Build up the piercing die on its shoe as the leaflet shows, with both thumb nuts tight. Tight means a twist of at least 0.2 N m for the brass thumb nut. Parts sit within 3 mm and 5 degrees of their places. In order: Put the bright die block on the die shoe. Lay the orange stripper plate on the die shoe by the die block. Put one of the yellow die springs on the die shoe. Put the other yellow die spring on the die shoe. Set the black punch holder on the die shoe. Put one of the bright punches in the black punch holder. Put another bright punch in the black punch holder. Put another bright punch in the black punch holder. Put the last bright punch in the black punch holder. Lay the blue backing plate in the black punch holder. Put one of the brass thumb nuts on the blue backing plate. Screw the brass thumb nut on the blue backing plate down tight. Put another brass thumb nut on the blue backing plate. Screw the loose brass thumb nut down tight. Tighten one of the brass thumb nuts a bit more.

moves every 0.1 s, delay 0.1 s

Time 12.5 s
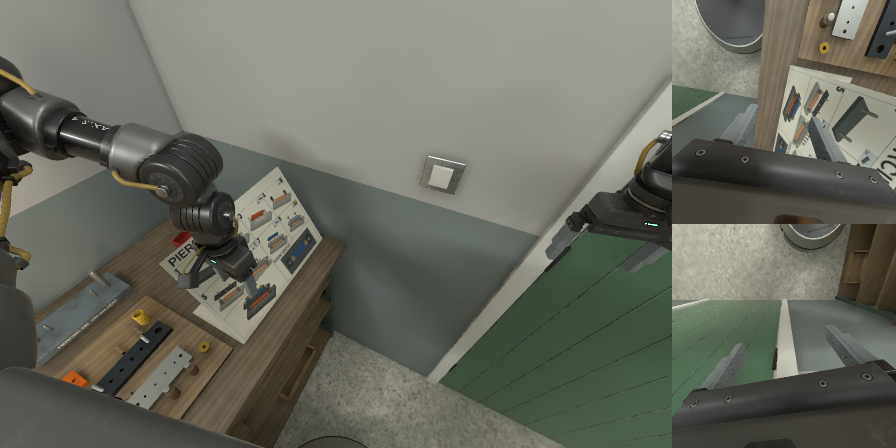C546 R617595310500600500406500533110e639518254 L455627333500600501418499558070e401530340 E519545

E624509
E594506
E558504
hold
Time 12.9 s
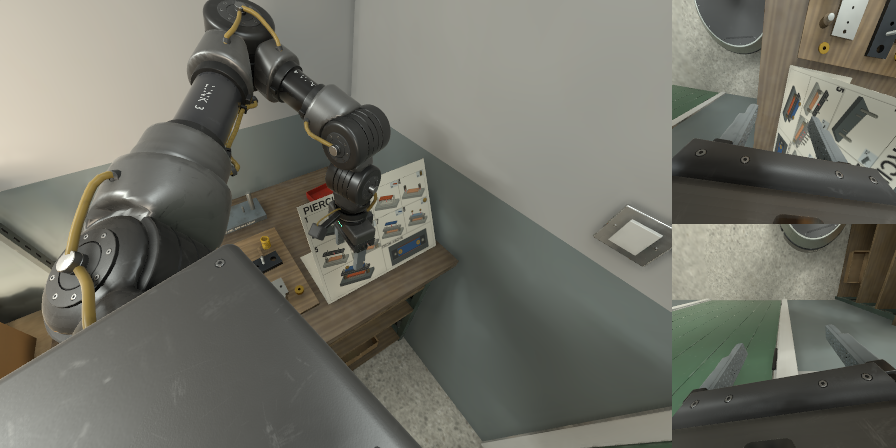C548 R641594242500600500434500575110e634518182 L512626341500600501457499590070e468529373 E548548

hold
hold
hold
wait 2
B499500501
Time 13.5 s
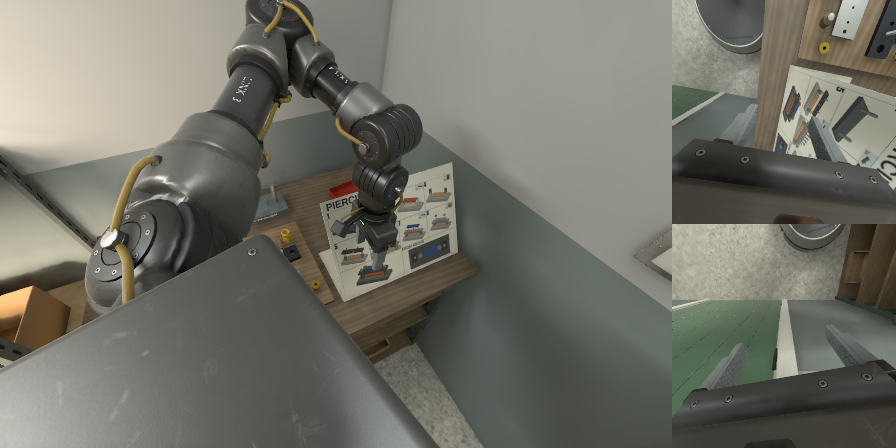C548 R642594233500600500439500579110e630517174 L519626340500600501463499593070e477529375 E552548

B492500510
B479500526
R496498500 B466499541
R493496500 L493498499 B459499546
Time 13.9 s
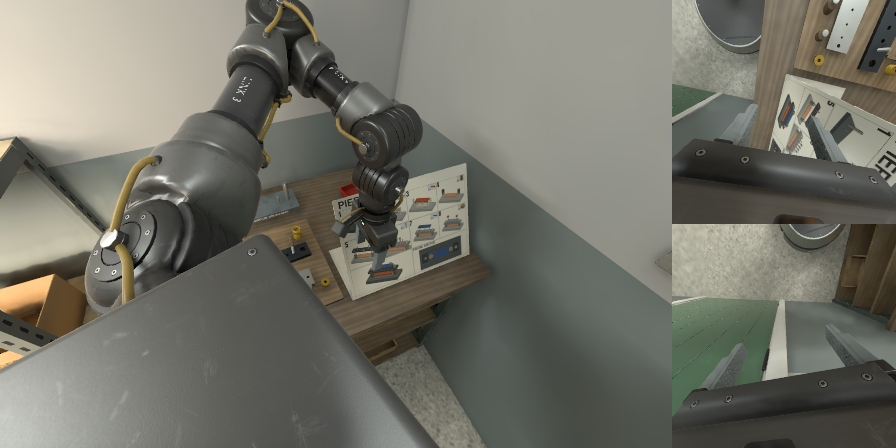C548 R641595233499600500439499579110e628517172 L518626340499600500463499593070e479529376 E552548

L492498498 B461499543
B470500532
R505503499 B486500515
R509505499 L510501501
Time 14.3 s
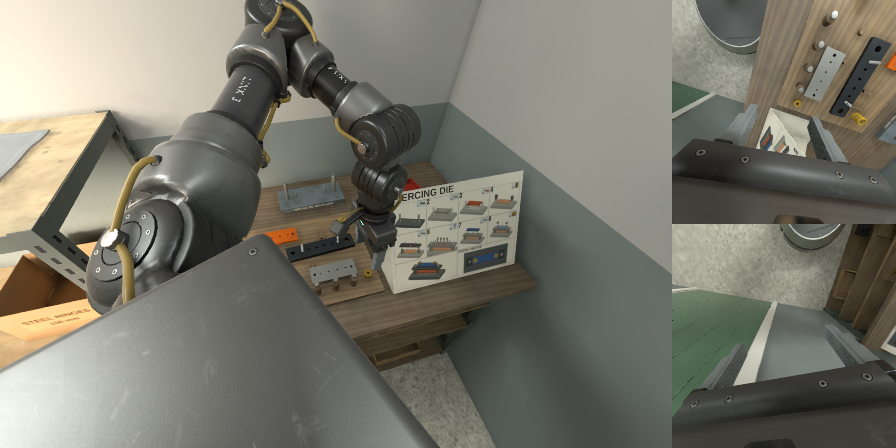C548 R643593233501600500439500579110e634518175 L520625341501600501463500593070e481530376 E552548

L510502502
R504502502
hold
hold
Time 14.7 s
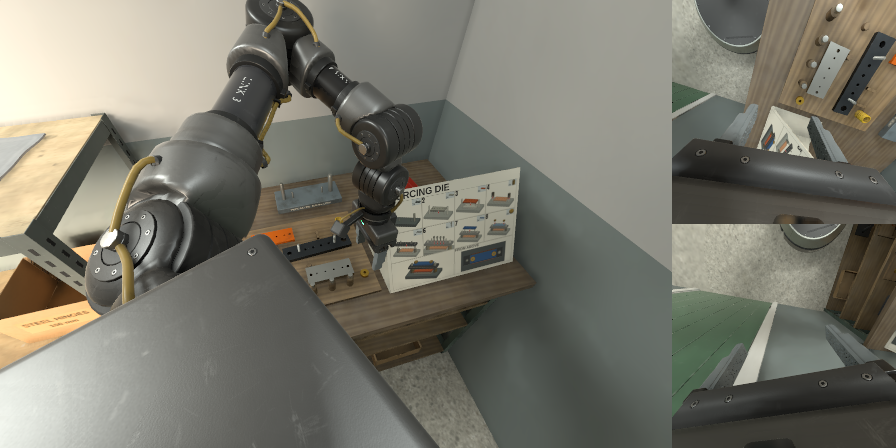C548 R641595233499600500439500579110e628517173 L518626340500600501463499593070e475529375 E552548

hold
hold
hold
hold
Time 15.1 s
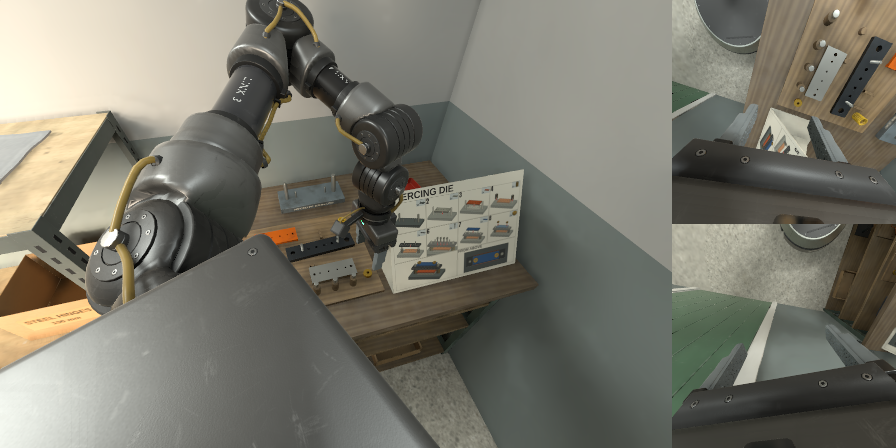C548 R642594233500600500439500579110e630517174 L519626340500600501463499593070e477529375 E552548

hold
L492509505500501500500
L488521512500502500500
L483533519500503500500
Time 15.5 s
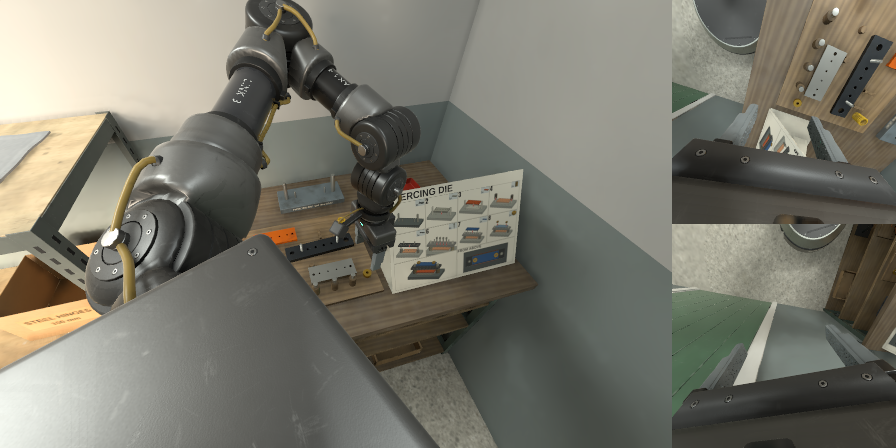C548 R642594233500600500439500579110e631518174 L518628342500600501464499593070e477530376 E552548

L480540524500504499500
L477544527500505499500e465539506
L476545527500505499500e467538503
Re500501500 L476544526501505500500e469533501
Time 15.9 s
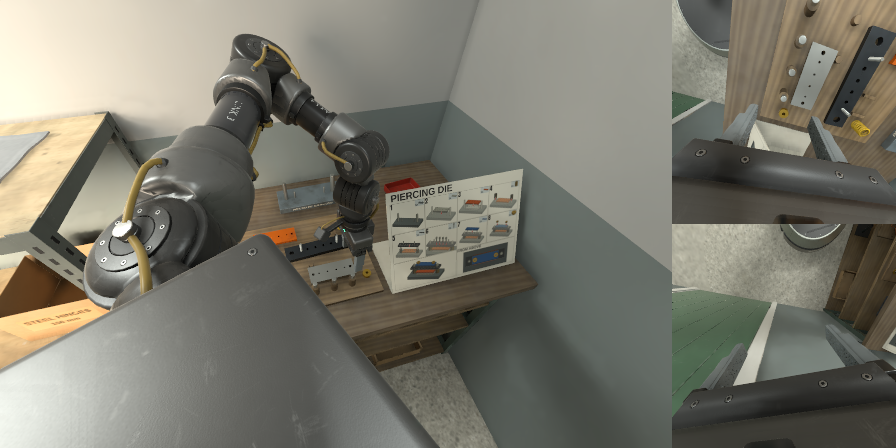C548 R642594233500600500439500579110e630517174 L509645351500600500470500595070e465543378 E552548

L478542524501504500500e471532499
L485535518501503500500e478526499
L491528511e489518499
L497515504500501499500e496509499
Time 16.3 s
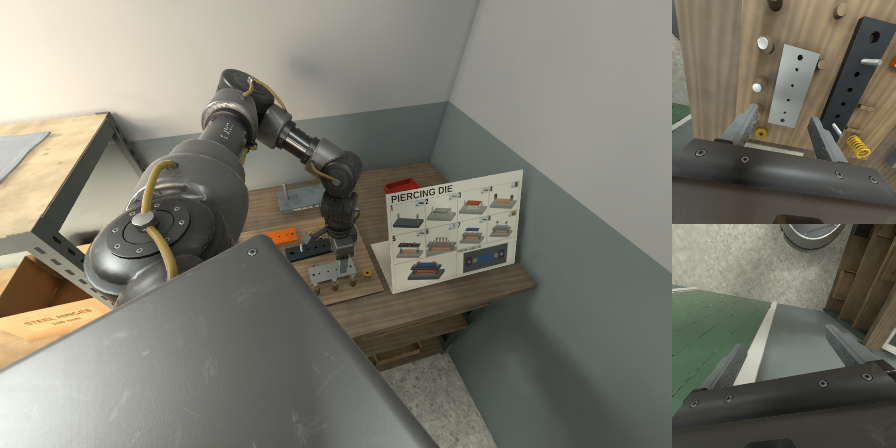C548 R642594233500600500439500579110e630518174 L502661360500600501475499597070e455557378 E552548

L499505501
hold
hold
hold
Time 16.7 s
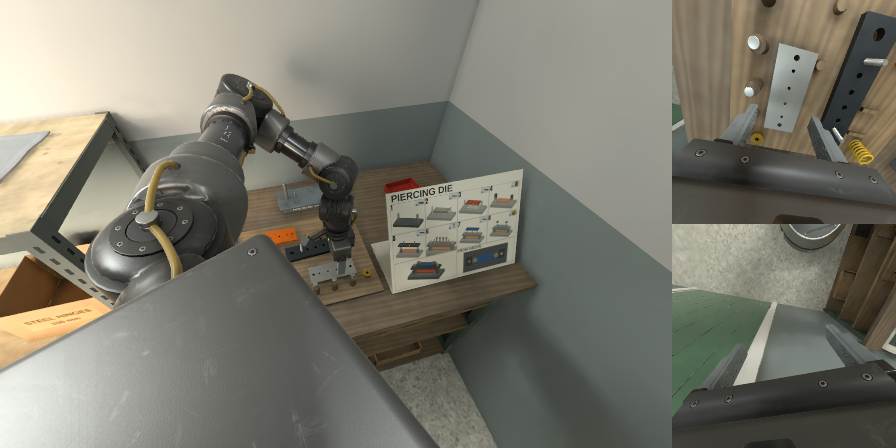C548 R642594233500600500439500579110e630518174 L501663361500600501475499597070e453559378 E552548

L501508500501500501500
L501517501
L501524501
L501526502501500501500
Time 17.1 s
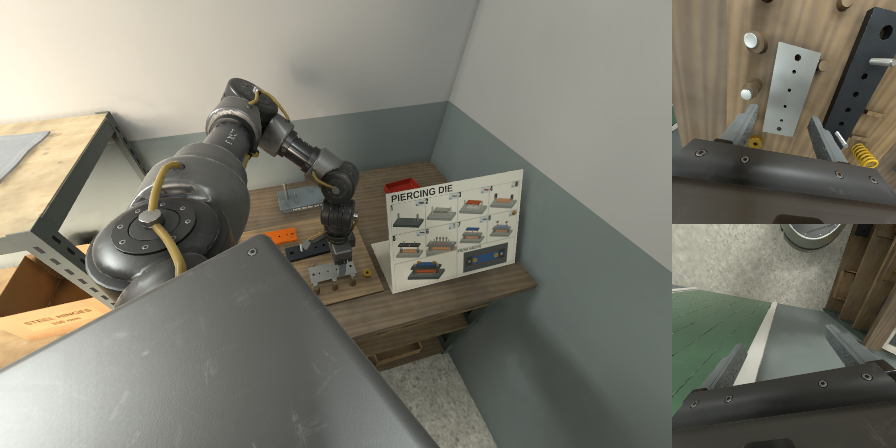C548 R642594233500600500439500579110e630518174 L501668361499600501475498597070e455561378 E552548

L501523501
L500517500
L500509500
hold
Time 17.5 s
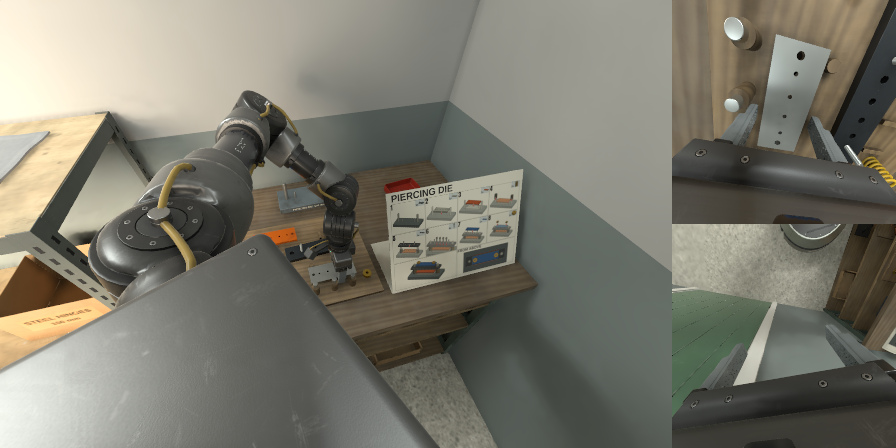C548 R642594233500600500439500579110e630518174 L501677361498600502475498597070e459566378 E552548

hold
L500499500500500499474
hold
L500500500500500500500
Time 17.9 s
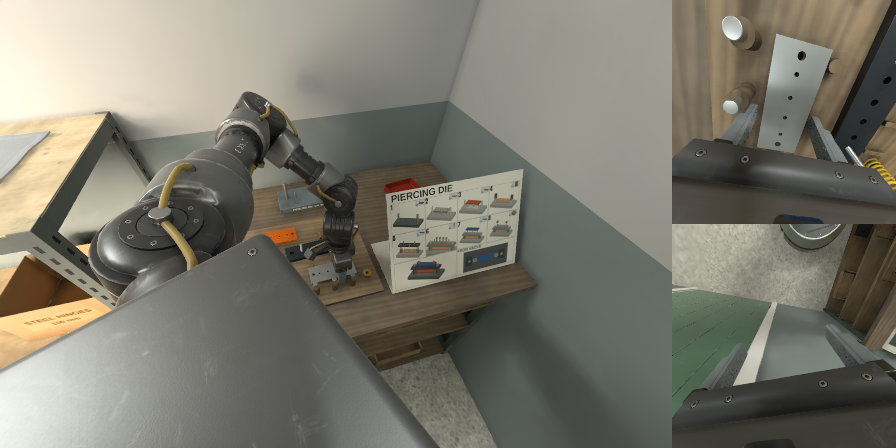C548 R642594233500600500439500579110e630518174 L501677362499600502475498597070e459567378 E552548

hold
hold
hold
L500499500
L500492500
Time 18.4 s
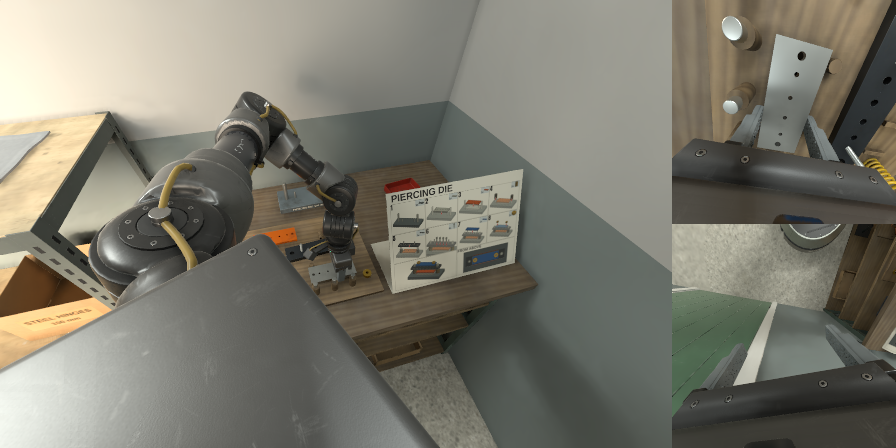C548 R642594233500600500439500579110e630518174 L501677362499600502475498597056e458567378 E552548

L500481500e497486502
L500465500
L500452499
L500454498
